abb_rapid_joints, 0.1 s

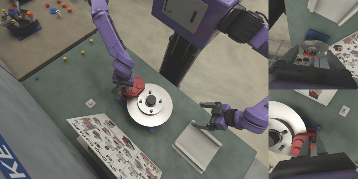R joints 88 15 79 86 -63 -94 -114, 488 9 150, 0 0 -100, 56 -83 0, 23. L joints 123 117 51 123 -44 -88 -44, 354 351 199, 16 -62 -77, 97 25 0, 94. Torso joints 847. Base. Camera 735 280 888, -34 -28 -90, -71 70 5
T_ROB_R: MoveAbsJ [87.9,14.9,79.0,86.2,-63.1,-93.8,-114.0], vmax, fine, tool0;
T_ROB_R: g_MoveTo 23.3;
T_ROB_L: MoveAbsJ [122.7,117.2,50.8,122.9,-44.1,-88.0,-44.5], vmax, fine, tool0;
T_ROB_L: g_MoveTo 94.0;
Set_torso [847.5];
Set_base [0.0,0.0,0.0];

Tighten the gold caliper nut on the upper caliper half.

T_ROB_R: MoveAbsJ [87.9,14.8,79.0,86.1,-63.1,-93.8,-114.0], vmax, fine, tool0;
T_ROB_R: g_MoveTo 17.3;
T_ROB_L: MoveAbsJ [122.7,117.3,50.8,122.8,-44.0,-88.1,-44.6], vmax, fine, tool0;
